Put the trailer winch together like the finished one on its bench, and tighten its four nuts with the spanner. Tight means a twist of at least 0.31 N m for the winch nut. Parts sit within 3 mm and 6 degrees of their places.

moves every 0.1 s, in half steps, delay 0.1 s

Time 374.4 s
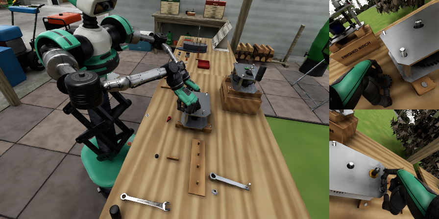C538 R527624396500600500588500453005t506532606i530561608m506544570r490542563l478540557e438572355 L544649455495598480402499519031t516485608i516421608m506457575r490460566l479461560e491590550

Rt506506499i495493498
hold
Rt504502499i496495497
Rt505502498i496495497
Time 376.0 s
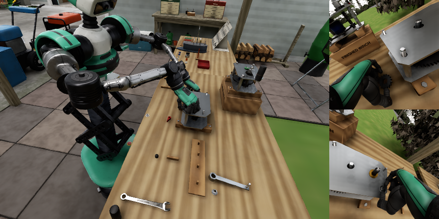C538 R527624396500600500588500453011t515529606i521566608m506544570r490542563l478540557e438572355 L544649455495598480402499519031t516485608i516421608m506457575r490460566l479461560e491590550

Rt492504500i507495500
Rt498505500i501494499
Rt503507499i497493498
Rt505508499i495492498
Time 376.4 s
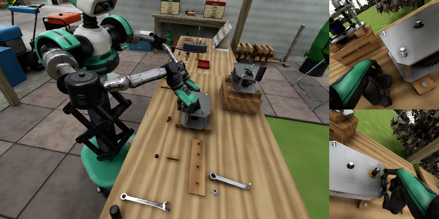C538 R527624396500600500588500453003t507534607i529560608m506544570r490542563l478540557e438572355 L544649455495598480402499519031t516485608i516421608m506457575r490460566l479461560e491590550

Rt505504499i496494498
Ri496495498
Rt505501498i496495497
Rt505501498i495496497
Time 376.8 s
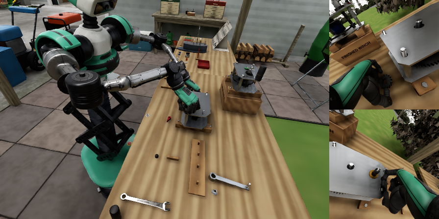C538 R528624396500600500588500453000t510537606i527559609m506544570r490542563l478540557e438572355 L545649455495598480402499519031t516485608i516421608m506457575r490460566l479461560e491590550

Rt506502499i495496497
Rt506502499i495495497
Rt506503499i496495497
Rt506503498i497494497
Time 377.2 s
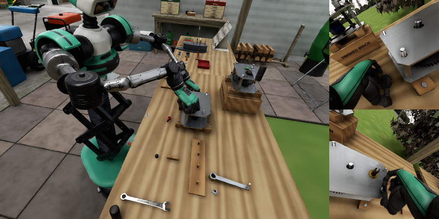C538 R528624396500600500588500452003t514535606i522561609m506544570r490542563l478540557e438572355 L545649455495598480402499519031t516485608i516421608m506457575r490460566l479461560e491590550

hold
Rt502497500i498501499
Rt501495500i499505499
hold
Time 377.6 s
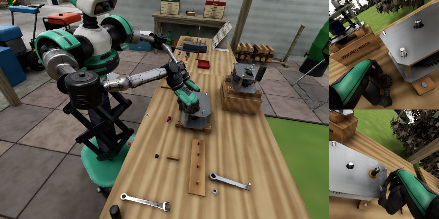C538 R528624396500600500588500453004t519534606i518561609m506544570r490542563l478540557e438572355 L545649455495598480402499519031t516485608i516421608m506457575r490460566l479461560e491590550

Rt496497500i503503500
Rt491500500i508500500
Rt488502501i511497500
Rt489503501i509496500
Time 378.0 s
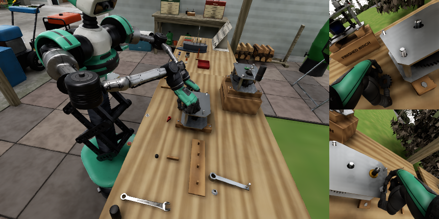C538 R527624396500600500588500453010t513530606i523565608m506544570r490542563l478540557e438572355 L544649455495598480402499519031t516485608i516421608m506457575r490460566l479461560e491590550

Rt496504500i504495500
Rt501506499i498493499
Rt505508498i495492498
Rt506506499
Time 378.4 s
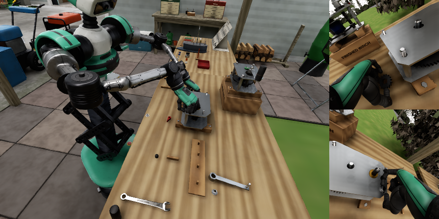C538 R527624396500600500588500453003t506534606i529560608m506544570r490542563l478540557e438572355 L544649455495598480402499519031t516485608i516421608m506457575r490460566l479461560e491590550

hold
Rt504501499i496495497
Rt505501499
Rt506501499i495495497
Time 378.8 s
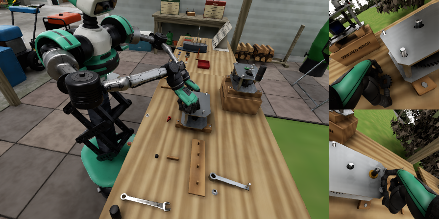C538 R528624396500600500588500453000t510538606i527559609m506544570r490542563l478540557e438572355 L545649455495598480402499519031t516485608i516421608m506457575r490460566l479461560e491590550

Rt506501499i495495497
Rt507502498i495495496
Rt506503498i496495497
hold
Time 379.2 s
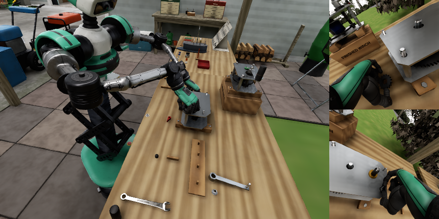C538 R528624396500600500588500452003t515535606i521561609m506544570r490542563l478540557e438572355 L545649455495598480402499519031t516485608i516421608m506457575r490460566l479461560e491590550

Rt502497501i498501500
Rt502496501i499504500
Rt502495500i499505499
Rt498497500i501504500
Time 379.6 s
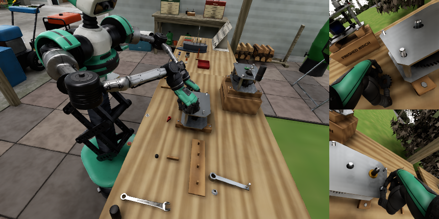C538 R527624396500600500588500453007t519532607i518563609m506544570r490542563l478540557e438572355 L544649455495598480402499519031t516485608i516421608m506457575r490460566l479461560e491590550

Rt493499500i506501500
Rt488501500i510498500
Rt488502500i510496500
Rt493503500i506495499
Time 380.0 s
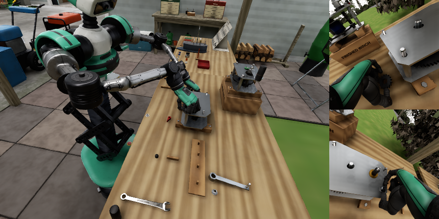C538 R527624396500600500588500453010t512530607i524565609m506544570r490542563l478540557e438572355 L544649455495598480402499519031t516485608i516421608m506457575r490460566l479461560e491590550

Rt500505500i501494499
Rt504508499i496492498
Rt505508498i495492498
Rt505504499i496494498
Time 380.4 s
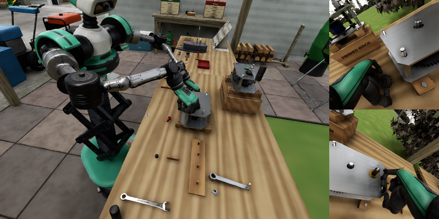C538 R528624396500600500588500453001t508535606i529559608m506544570r490542563l478540557e438572355 L545649455495598480402499519031t516485608i516421608m506457575r490460566l479461560e491590550

Ri497497498
Rt505500499i497498498
Rt505500499i496498498
Rt506500499i496498498
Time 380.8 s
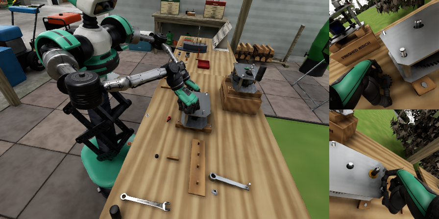C538 R528624396500600500588500452000t511537606i525558608m506544570r490542563l478540557e438572355 L545649455495598480402499519031t516485608i516421608m506457575r490460566l479461560e491590550

Rt507501499i496498498
Rt507502499i496498499
Rt506502499
Rt505503499
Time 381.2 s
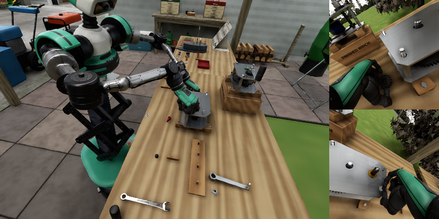C538 R527624395500600500588500452001t516535606i519559607m506544570r490542563l478540557e438572354 L544649455495598480402499519031t516485608i516421608m506457575r490460566l479461560e491590550

Rt503496501i499505501
Rt502494501i499507501
Rt500494500
Rt496497500i504504500
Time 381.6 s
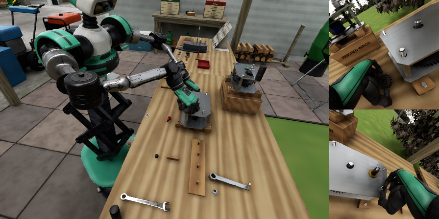C538 R527624396500600500588500453006t519532607i518562608m506544570r490542563l478540557e438572355 L544649455495598480402499519031t516485608i516421608m506457575r490460566l479461560e491590550

Rt491500500i509500500
Rt488502500i511497500
Rt490503500i507495500
Rt496505499i502494499
